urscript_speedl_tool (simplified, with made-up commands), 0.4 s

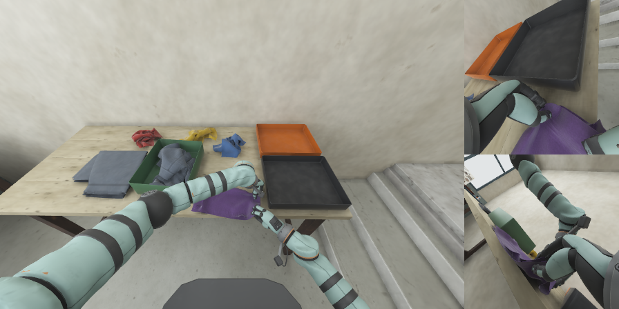R 88 596 272, -52 65 56, -44 -76 48, 1, tips 13 32 103, 18 44 104, 3 47 104. L 108 611 359, -2 97 -24, -63 -20 -75, 1, tips 13 -32 104, 17 -44 105, 3 -47 105. Base. Head 0 40. Camera 1428, 0 70 71, 100 0 0

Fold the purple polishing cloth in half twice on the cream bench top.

right: speedl(in_tool([-0.030, 0.033, -0.019, 0.07, 0.09, -0.09]), a=5)
right: rq_move(255)
right: set_thumb([0.000, 0.000, 0.000])
right: set_index([0.000, 0.000, 0.000])
right: set_middle([0.000, 0.000, 0.000])
left: speedl(in_tool([-0.016, -0.021, -0.060, 0.01, -0.04, 0.26]), a=5)
left: rq_move(254)
left: set_thumb([0.000, 0.000, 0.000])
left: set_index([0.000, 0.000, 0.000])
left: set_middle([0.000, 0.000, 0.000])
set_base([0.000, 0.000, 0.000])
set_head([0.00, 0.00])
